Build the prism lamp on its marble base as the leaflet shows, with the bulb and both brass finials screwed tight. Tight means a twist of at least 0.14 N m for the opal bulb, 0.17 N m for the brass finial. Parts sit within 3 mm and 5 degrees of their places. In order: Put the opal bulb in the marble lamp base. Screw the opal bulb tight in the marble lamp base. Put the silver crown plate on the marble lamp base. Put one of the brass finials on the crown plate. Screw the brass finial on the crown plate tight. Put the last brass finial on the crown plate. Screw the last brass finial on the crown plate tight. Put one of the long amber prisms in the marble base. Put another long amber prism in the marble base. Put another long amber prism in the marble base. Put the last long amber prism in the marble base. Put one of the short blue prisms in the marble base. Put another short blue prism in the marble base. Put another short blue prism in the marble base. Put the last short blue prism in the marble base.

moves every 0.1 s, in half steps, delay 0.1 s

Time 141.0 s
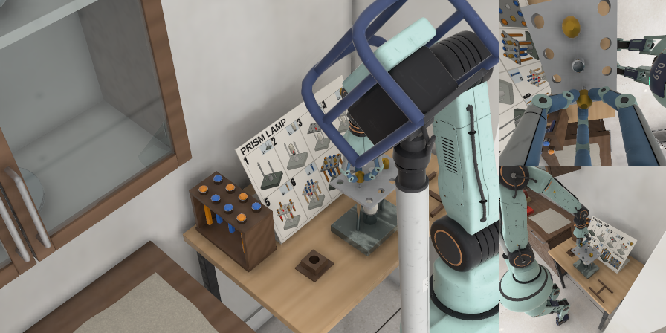C544 R542807556500600500506500400017t500486646i516509646m485509646e573687500

R500520500
R500514502i481492490
R500508502
R500504500
hold
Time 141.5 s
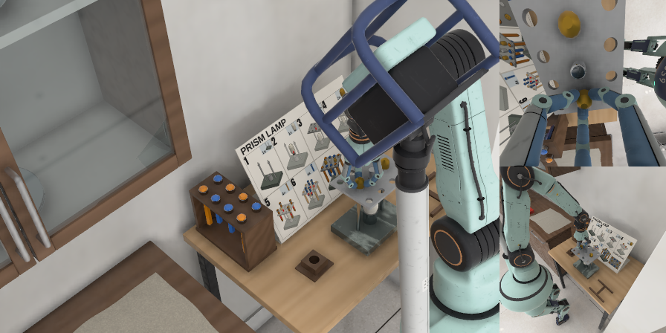C544 R542813556500600501506501400018t500486646i515509646m485509646e571688503

hold
R502502500500516498500t499513493i482492490m520488487
R502500500500536498500i483493491m519489488
R502500500500566500500t499512494i484493492
R502500500500594500500m518489489
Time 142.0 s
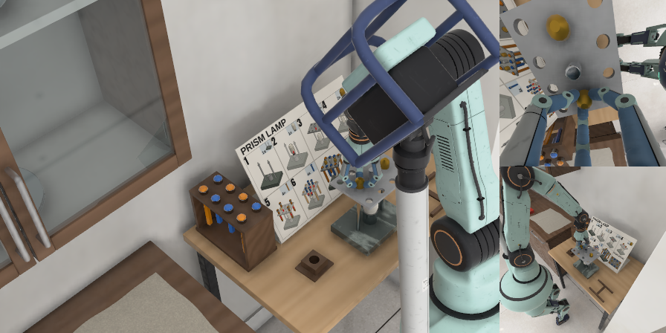C544 R542813556500600501487501401018t500486646i516510646m485509646e571688503

R502500500500608500500
R502500498500610500500t499511494i484494492
R502500498500608500500
R502500500500610500500
R502500500500612500500
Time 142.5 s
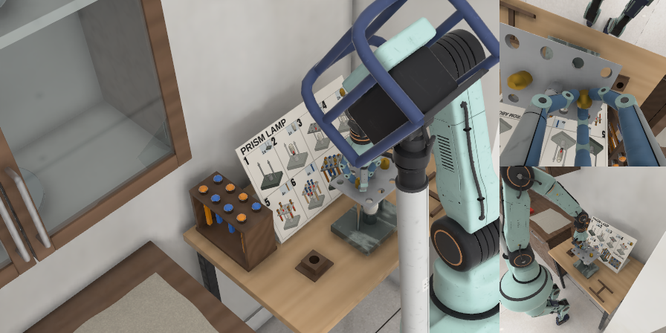C544 R543813556500600500414501448018t500486646i516510646m485509646e571688503

R502498500500610500500
R502498500500610500500
R500498500500610500500
R500498498500608500500
R500498500500608500500
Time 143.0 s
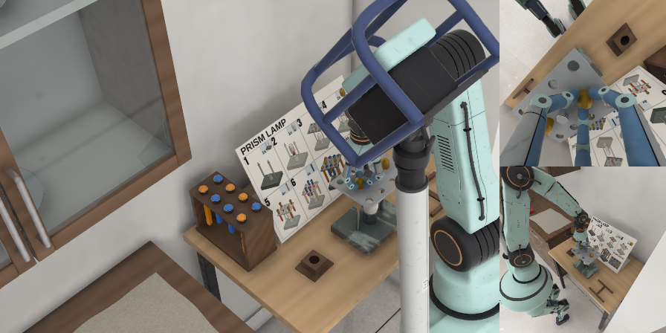C544 R543813555501600500417501556018t500486646i516510646m485509646e571688503

R500498500500612500500
R500498500500612500500
R500498500500612502500
R500500500500610502500
R500498500500610500500
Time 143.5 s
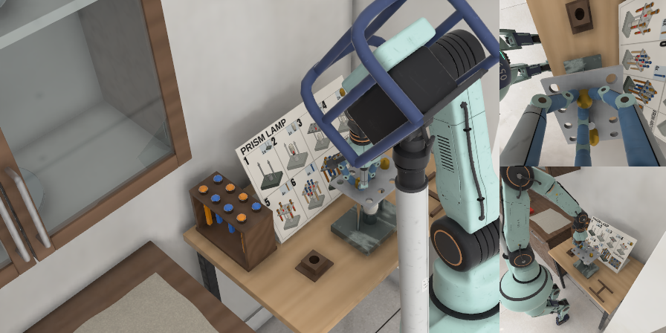C544 R542814555500600500506500600018t500485646i517509646m485509646e571688503

R498498502500612500500
R498498502500610500500
R500498502500608500500
R500498502500610500500t499511495i483496492m517489490
R500498502500604500500
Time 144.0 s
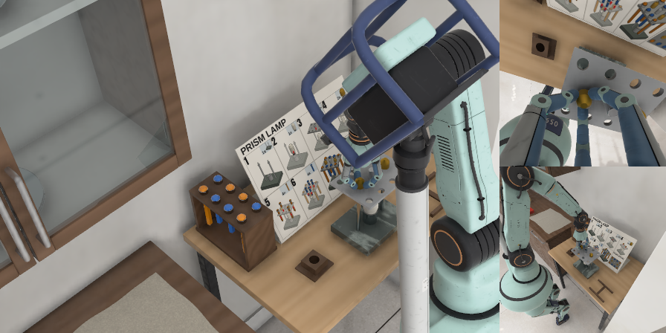C544 R542814555500600500584500555018t500485646i516509646m485509646e571688503

R500498502500566500500
hold
hold
R502498500500500500500
Rt500509497i488497495m513492493
R502498500500496500500t500503499i496499499m505497498
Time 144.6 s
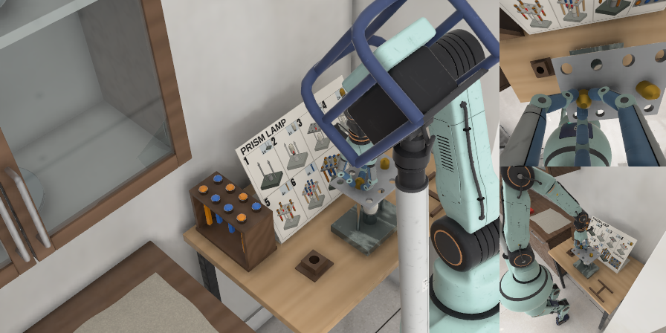C544 R541814555499600500600501508018t500485646i515509646m484508646e571688503

R504496500500490500500t500499500i501501500m499501500
R504492500500476500500t500497500i503502500m498502500
R504490500500456500500t500496499i504503499m496503499
R502490500500428500500t500494499i505503500m496503500
R502492500500406500500t500494499i502501501m497502500
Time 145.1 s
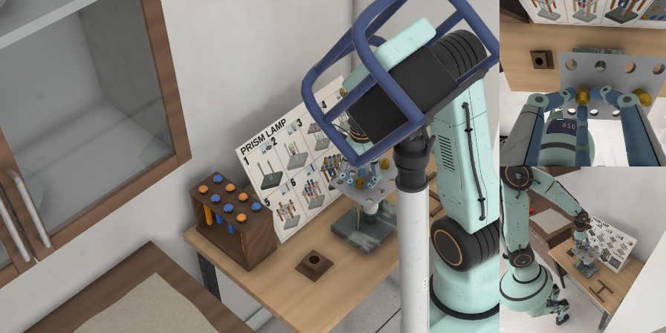C544 R542812555499600500594501534027t500480647i519512646m481510646e572687502

R500496500500394500500t500497500i501500501
R500500500500390500500m500501500
R500500500500392500500
R500500500500392500500
R500500500500390500500
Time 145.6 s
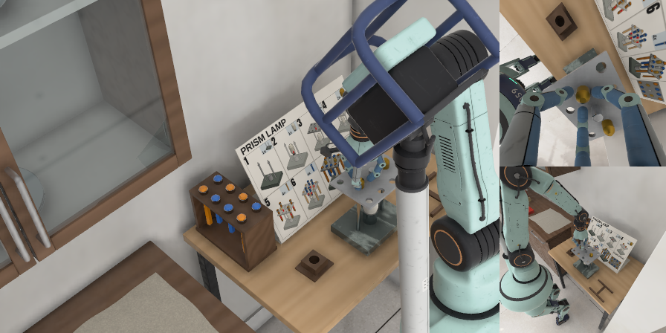C544 R542811555500600500524500597032t500476646i521512647m479512646e572687501

R500500500500390500500
R500500500500390500500
R500500500500392500500
R500500500500392500500
R500500500500392500500
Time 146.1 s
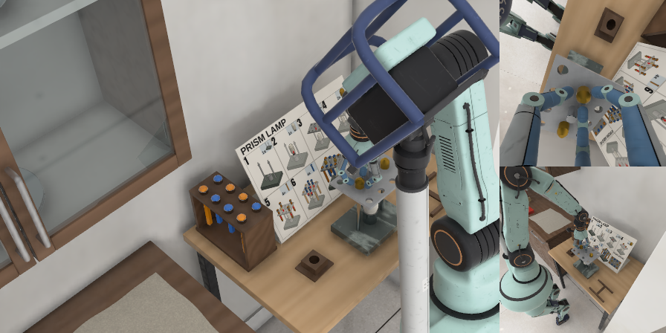C544 R542811555500600500430500571032t500476646i521512647m479512646e572687501

R500500500500390500500
R500500500500392500500
R500500500500392500500
R500500500500392500500
R498500500500392500500
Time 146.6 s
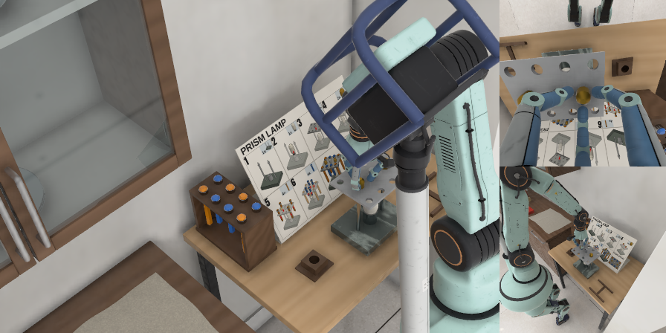C544 R542811555500600500403500477032t500476646i521512647m479512646e572687501

R498500500500392500500
R500500500502392500500
R502500500502392500500
R500502500500392500500
R500504500500398500500
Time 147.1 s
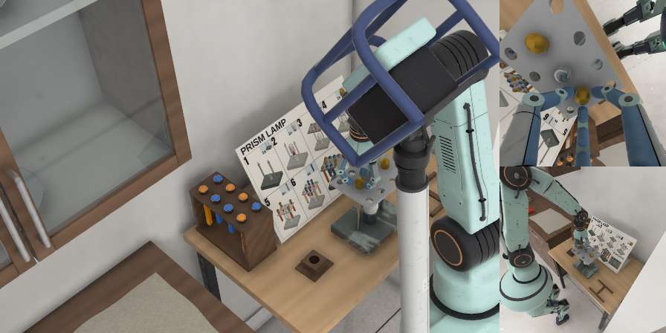C544 R542811555500600500459500409032t500476646i521512647m479512646e572687501

R500508500500422500500
R500508500500450500500
R500508500500470500500
R500504500500482500500
R500502500
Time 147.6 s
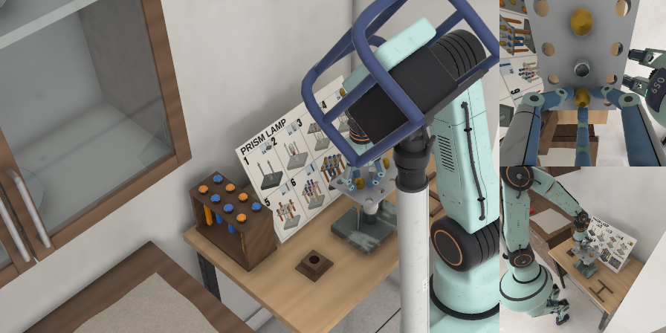C544 R542813555500600500522500402032t500476646i521512647m479512646e571688502

hold
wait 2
Rt500505500i496497500m504498500
hold
R500500500500502500500t500505500i496497500m504498500
Rt500505500i495497500m504497500
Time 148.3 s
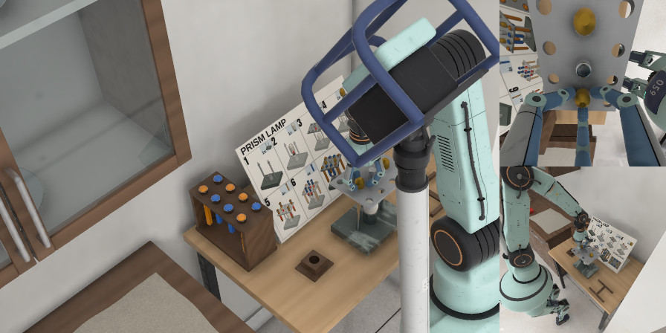C544 R542813555500600500525500403026t500479647i518510647m482511646e571688503

R500500500500504500500t500501500i495498500m504497500
R500500500500508500500t500501500i499500500m500499500
R500502500500512500500t500506497i493496496m506496496
R500502500500522500500t500511495i487493492m512493493
R502500500500558500500t500514494i483491490m516490491
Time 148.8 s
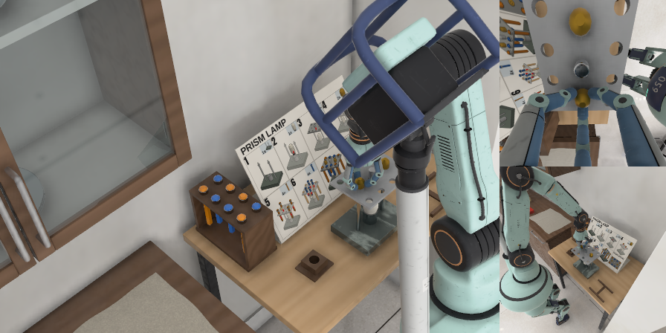C544 R542813555500600500520500402022t500481647i516509647m483510647e571688503

R500500500500596500500t500511495i486493492m513492493
R500498500500612500500t500509496i488495494m511492494
R500498500500616500500t500510495i486494493m512491493
R500498500500616500500t500511495i485493492m514489492
R500498502500614500500i484493491m515489491
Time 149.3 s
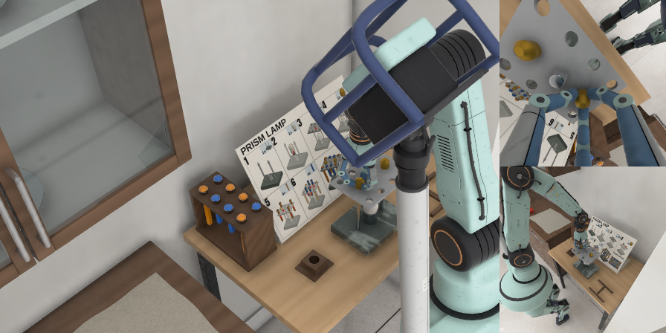C544 R542814555500600500440500420018t500483646i515507646m485510646e571688503

R500498502500616500500
R500498502500616500500
R500498502500614500500
R500498502500614500500
R500498502500616500500
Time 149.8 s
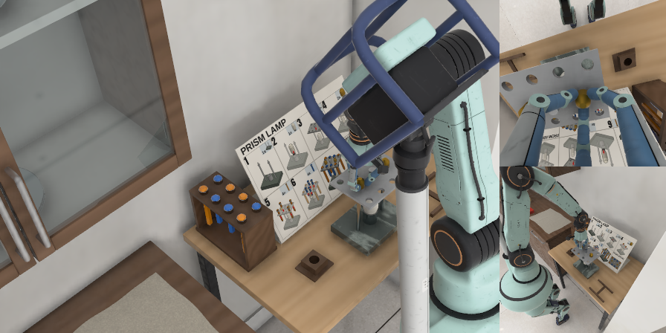C544 R542814555500600500401500515018t500483646i515507646m485510646e571688503

R500498502500616500500
R502498502500618500500i483494491m513488491
R502498502500618500500
R502498502500614500500
R502498502500614500500
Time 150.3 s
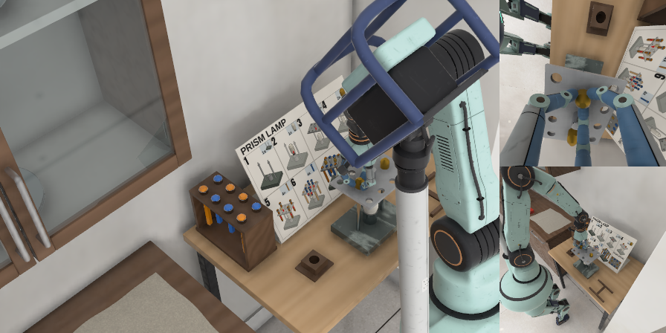C544 R542814555500600499468501595018t500483646i515507646m486510646e571688503

R502498502500616502500t500512494i482495491m512487492
R504498500500618502500
R502498500500618500500
R502498500500616500500
R502498500500614500500
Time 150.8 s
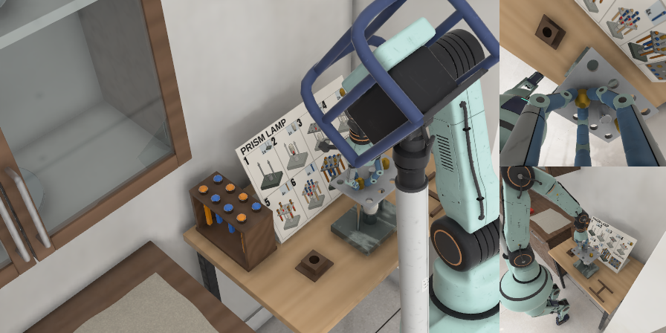C544 R542814555499600499569501573018t500483646i515507646m485509646e571688503

R502498498500610500500
R502498498500568498500
hold
R502498498500504500500
hold
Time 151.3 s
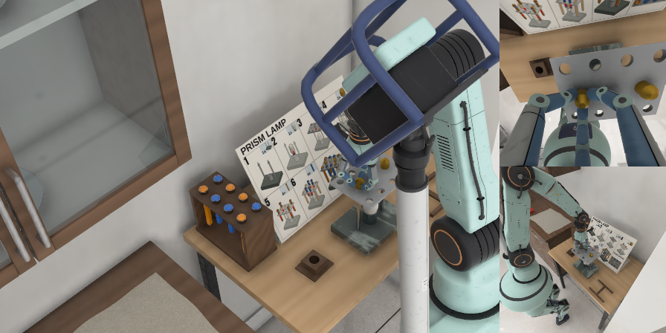C544 R542814555500600500600500508018t500483646i514507646m484509646e571688503

Ri483496492m514489491
R502498498500498500500t500509496i488496494m511492494
R502498498500494500500t500503498i496499498m504497498
R502496498500488500500t500499500i501500500m499500500
R502490498500474500500t500497500i503502500m497502500
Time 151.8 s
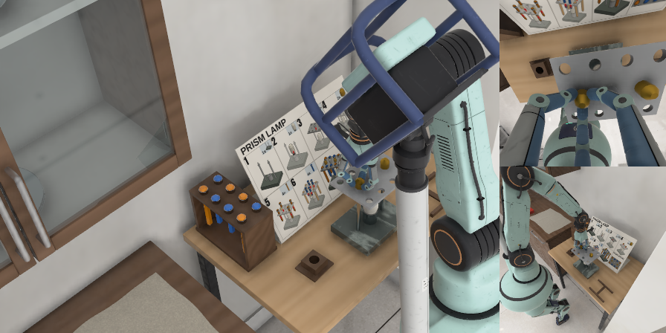C544 R542814555499600500600501508018t500482646i514507646m484509646e571688503

R502488498500456500500t500496500i504502500m496503500
R500490498500428500500
R500492500500404500500i503502500m498501500
R500496502500394500500t500499500
R500500502500392500500t500499500
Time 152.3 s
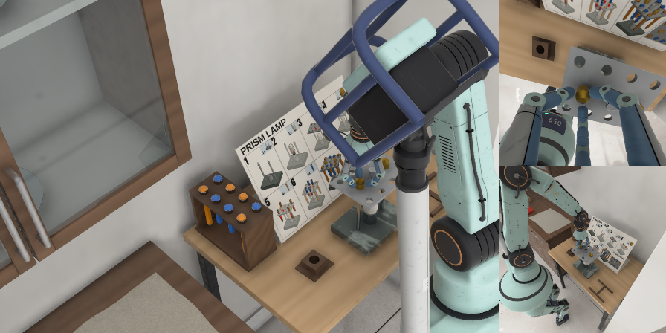C544 R542811555499600500581501558029t500477647i519510646m480511646e572687501

R500500500500392500500i501501500m499501500
R500500498500392500500
R500500498500390500500
R500500500500392500500
R500500500500392500500
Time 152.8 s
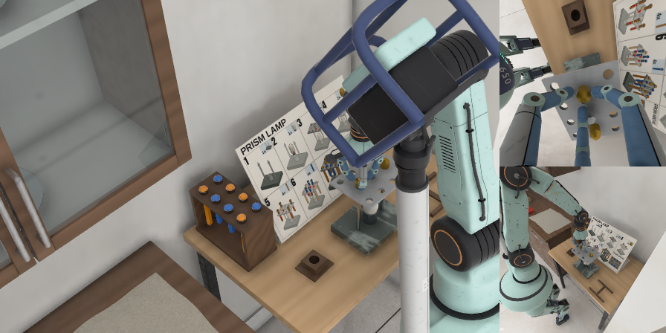C544 R542811555500600500503500600032t500476647i521511646m479512646e572687501

R500500500500394500500
R500500500500392500500
R500500500500390500500
R500500502500392500500
R500500502500394500500
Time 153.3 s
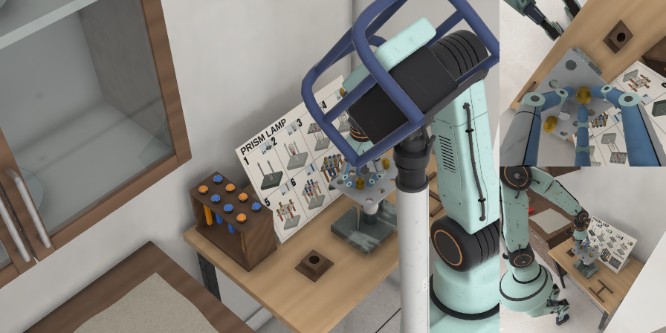C544 R542811555500600499411500546032t500476647i521511646m479512646e572687501

R500500500500394500500
R498500500500390500500
R498500500502392500500
R500500500502392500500
R500500500500390500500
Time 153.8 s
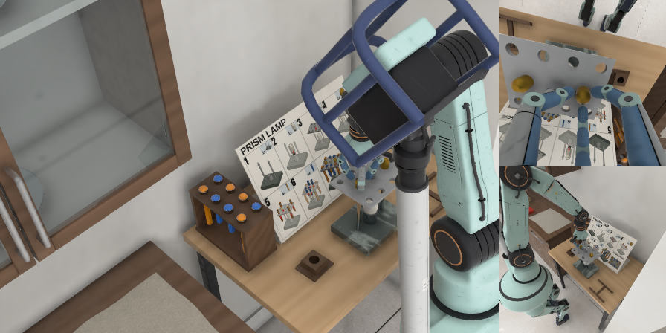C544 R542811555500600500414500449032t500476647i521511646m479512646e572687501

R500500500500392500500
R500502500500392500500
R502504500500396500500
R500508500500422500500
R500512500500450500500
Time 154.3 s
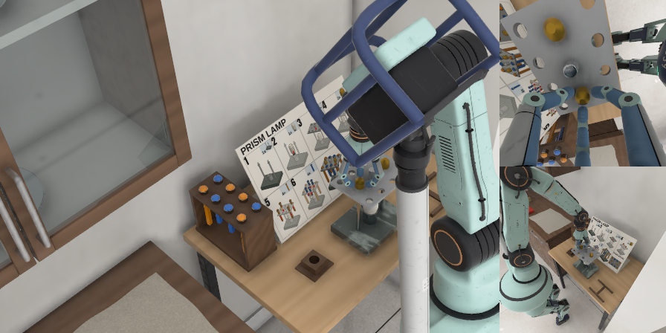C544 R542812555500600500498500400032t500476647i521511646m479512646e572687501

R500510500502470500500
R500504500502484500500
R500502500500492500500
hold
hold
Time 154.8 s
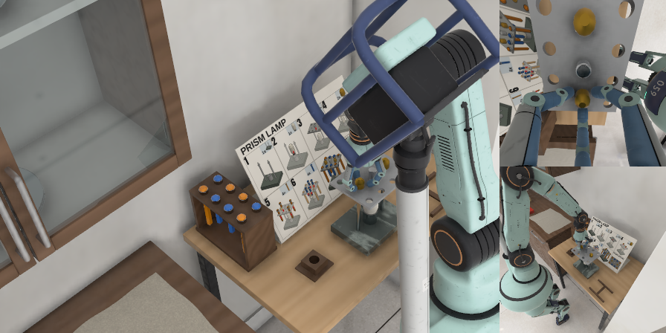C544 R542814555500600501526501403032t500476647i521511646m479512646e571688503

hold
R500498500t500505500i496498500m504498500
R500498500500502500500
Rt500505500i496498500m504498500
R500500500500504500500t500505500i496498500m504498500
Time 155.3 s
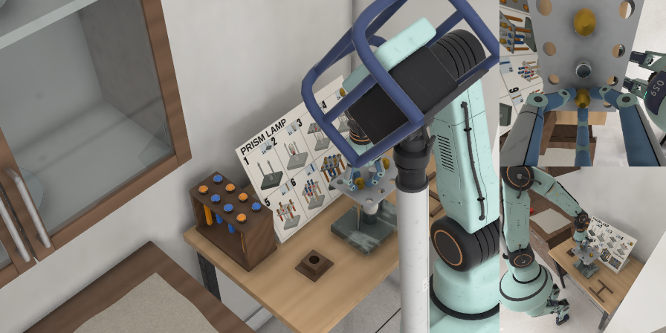C544 R542813555500600501525501403025t500480647i518510646m482511646e571688503

R500500500500506500500t500501500i496498500m504497500
R502500500500506500500i496498500m499500500
R502500498500510500500t500504498i496498498m504497498
R500502498500522500500t500510496i491495495m511494494
R500502500500560500500t500513494i487493492m516491491
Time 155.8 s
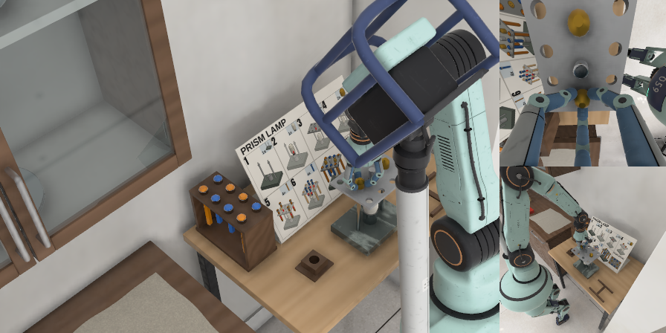C544 R542813555500600501517501401021t500482647i515508647m483510647e571688502

R500500500500596500500t500510496i490496495m512493494
R500500498500612500500t500510496i489496495m511491494
R500498498500616500500t500511495i487495493m513490493
R500498500500616500500t500512494i485494492m514489492
R498500500500614500500t500513494m515488491
